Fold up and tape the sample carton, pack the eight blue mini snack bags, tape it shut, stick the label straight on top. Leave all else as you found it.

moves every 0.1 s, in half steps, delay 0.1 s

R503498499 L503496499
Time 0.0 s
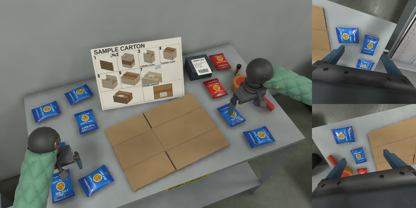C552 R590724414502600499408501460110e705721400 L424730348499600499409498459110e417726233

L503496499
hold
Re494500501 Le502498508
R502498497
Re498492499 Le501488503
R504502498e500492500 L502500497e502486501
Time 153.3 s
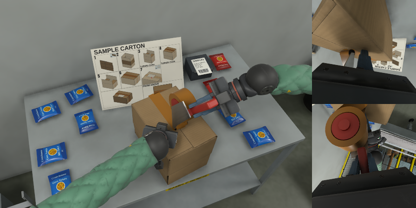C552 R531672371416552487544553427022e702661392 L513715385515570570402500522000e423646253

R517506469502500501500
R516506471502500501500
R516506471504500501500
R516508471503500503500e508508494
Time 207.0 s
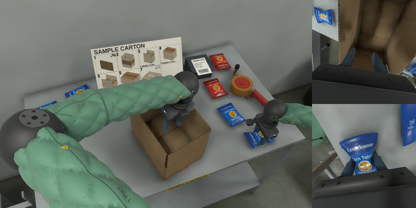C552 R623776413500600499468501595050e733692356 L518723388487599492583515553050e447614311

L500592494e523558523
L498592491
L496590491
L497594487
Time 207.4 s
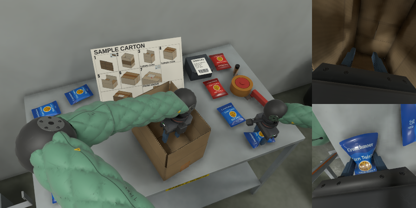C552 R623776413500600499468501595050e733692356 L518742387487599492583516553050e450625314

L497594487
L499590489e525560515
L497580489e526552513
L498564491
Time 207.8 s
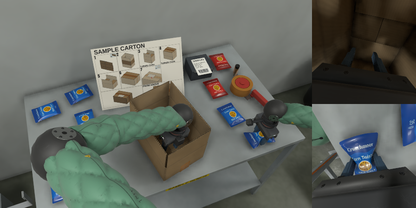C552 R623776413500600499468501595050e733692356 L518762385487599492583515553050e454636316

L496546491
L498534493
L499514496
hold
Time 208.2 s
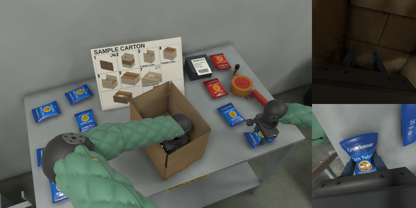C552 R623776413500600499468501595050e733691356 L517771384487599492583515553050e455641316

hold
hold
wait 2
R497498497 L497496497
hold
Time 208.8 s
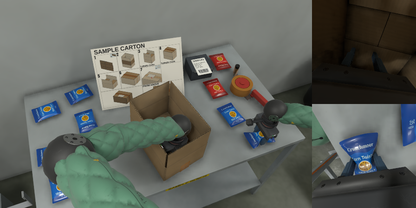C552 R623776413500600499468501595050e733691356 L517771384487599492583515553050e455641315

hold
R499496498
hold
hold
Re494488521
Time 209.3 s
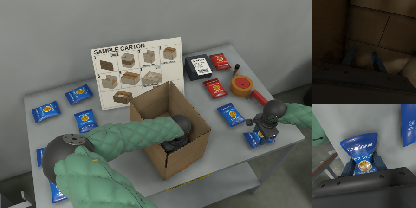C552 R622776412500600499468501595050e733691356 L517771384487599492583515553050e455641315

Re495470536
Re495458542
Re492458539
Re490460537 L499498498
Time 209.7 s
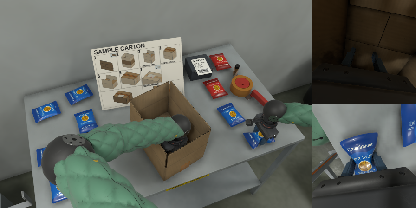C552 R622776412500600499468501595050e734683363 L517771384487599492583515553050e455641315

Re488462536
Re488460538
Re486462538
Re484460535
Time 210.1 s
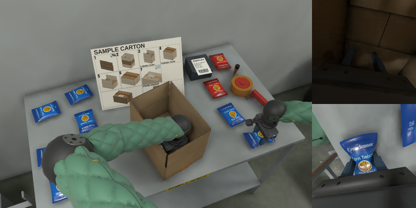C552 R622776412500600499468501595050e733674370 L517771384487599492583515553050e455641315

Re482462535
Re481462534
Re479464534
Re479462534
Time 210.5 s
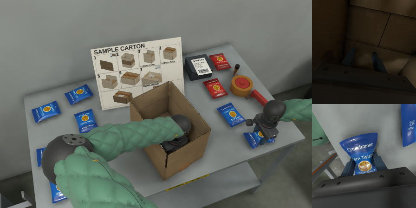C552 R622776412500600499468501595050e731665376 L517771384487599492583515553050e455641315

Re477464533
Re475464533
Re473462532
Re471462532
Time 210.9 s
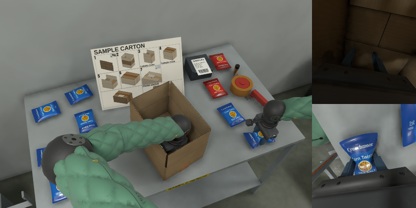C552 R622776412500600499468501595050e728656382 L517771384487599492583515553050e455641315

Re469464531
Re467464531
Re467462531
Re465462530
